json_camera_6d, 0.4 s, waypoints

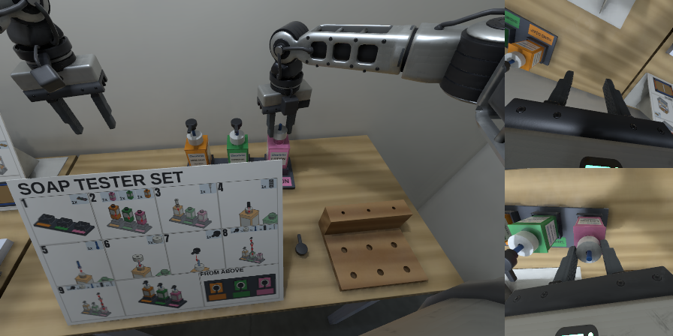R 70 -97 587, 0 66 75, 96 -21 18, 38. L -313 -87 453, 0 66 75, -96 21 -19, 50. Base. Head -17 49. Camera 536, 0 -66 -75
{"right": {"position": [0.070, -0.097, 0.587], "rotation": [-0.277, -0.724, 0.632, 0.961, -0.206, 0.185], "gripper": 0.038}, "left": {"position": [-0.313, -0.087, 0.453], "rotation": [0.280, 0.722, -0.633, -0.960, 0.211, -0.185], "gripper": 0.050}, "base": [0.000, 0.000, 0.000], "head": [-0.301, 0.850]}

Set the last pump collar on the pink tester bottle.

{"right": {"position": [0.070, -0.095, 0.590], "rotation": [-0.277, -0.724, 0.632, 0.961, -0.206, 0.185], "gripper": 0.028}, "left": {"position": [-0.313, -0.087, 0.453], "rotation": [0.280, 0.722, -0.633, -0.960, 0.211, -0.185], "gripper": 0.050}, "base": [0.000, 0.000, 0.000], "head": [-0.300, 0.850]}
